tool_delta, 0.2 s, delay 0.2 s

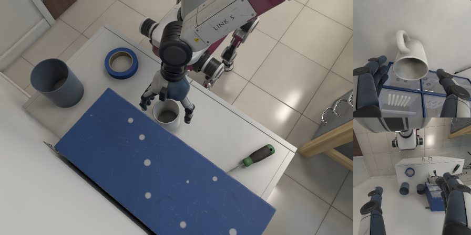R -89 191 554, 0 100 0, 80 0 -60, 126, tips 0 -75 145, 23 74 147, 0 74 147, -23 74 147. L -39 673 254, -13 95 -27, 90 0 -43, 107, tips 0 63 145, 23 -62 147, 0 -62 147, -23 -62 147. Camera 776, -2 95 32, 100 2 0

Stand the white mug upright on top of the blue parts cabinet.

R500500500 L506500538500500500501t500500500i500500500m500499500r500500501
